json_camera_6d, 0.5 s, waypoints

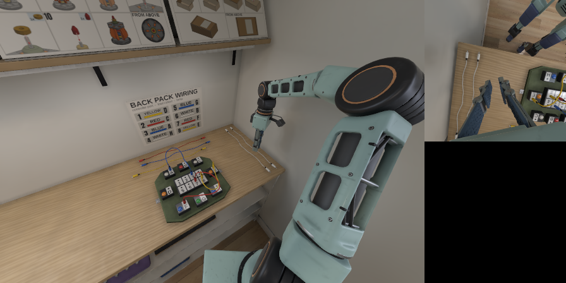R 226 23 720, 1 81 59, -56 49 -67, 21. Head 2 42. Camera 684, 0 -74 -67
{"arm": {"position": [0.226, 0.023, 0.720], "rotation": [0.827, 0.327, -0.457, -0.561, 0.489, -0.667], "gripper": 0.021}, "head": [0.041, 0.733]}

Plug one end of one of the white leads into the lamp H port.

{"arm": {"position": [0.284, 0.072, 0.807], "rotation": [0.514, 0.033, -0.857, -0.792, 0.402, -0.459], "gripper": 0.021}, "head": [0.041, 0.731]}
